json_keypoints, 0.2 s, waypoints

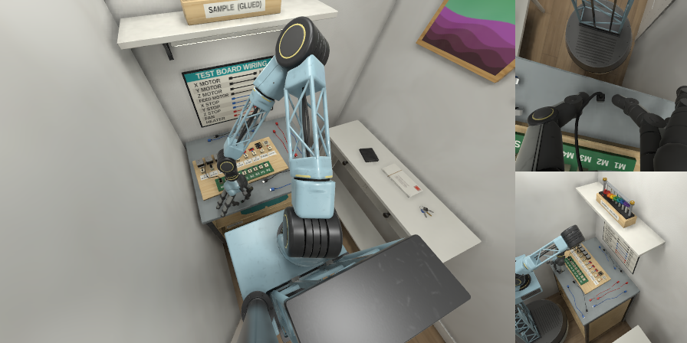R 378 121 41, -28 -7 -96, -21 98 -1, 39, tips 0 -33 176, 30 124 158, 0 29 178, -30 124 158. Base. Camera 5 178 900, 50 -20 -84, -37 -93 0
{"arm": {"points": [411.7, 129.5, 155.7, 384.4, 92.3, 41.2, 371.8, 149.6, 40.6], "thumb": [0.0, -32.6, 175.9], "index": [30.3, 123.8, 157.5], "middle": [0.0, 29.3, 177.6], "ring": [-30.3, 123.9, 157.6]}, "base": [0.0, 0.0, 0.000]}

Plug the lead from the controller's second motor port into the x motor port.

{"arm": {"points": [410.3, 128.5, 150.7, 382.6, 94.4, 35.9, 371.2, 146.6, 35.6], "thumb": [0.0, -28.6, 175.9], "index": [30.3, 125.2, 157.1], "middle": [0.0, 26.3, 178.6], "ring": [-30.3, 125.0, 156.4]}, "base": [0.1, 0.0, 0.000]}
